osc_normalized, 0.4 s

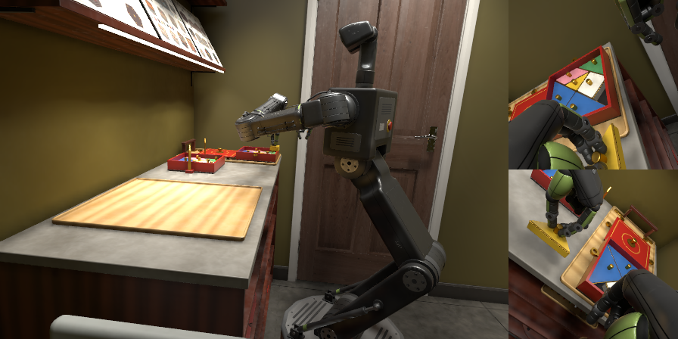R 404 -279 1012, 0 0 -100, 86 52 0, 7, tips 15 31 124, 15 63 126, 6 43 74, -10 41 66, -21 39 60. L 464 -108 989, 0 0 -100, -71 71 1, 4, tips 16 -38 124, 24 -58 125, 6 -55 125, -10 -43 56, -22 -42 51. Base. Camera -395 1201 1196, 58 -78 -22, -79 -61 4

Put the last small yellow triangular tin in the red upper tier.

[0.002, 0.002, 0.000, 0.000, 0.000, 0.000, 0.87, 0.000, 0.000, 0.000, 0.000, 0.000, 0.000, 0.000, 0.000, 0.000, 0.000, 0.000, 0.000, 0.000, 0.000, 0.000, 0.002, 0.002, -0.001, 0.000, 0.000, 0.000, 1.00, 0.000, 0.000, 0.000, 0.000, 0.000, 0.000, 0.000, 0.000, 0.000, 0.000, 0.000, 0.000, 0.000, 0.000, 0.000, 0.335, -0.404, -0.035]
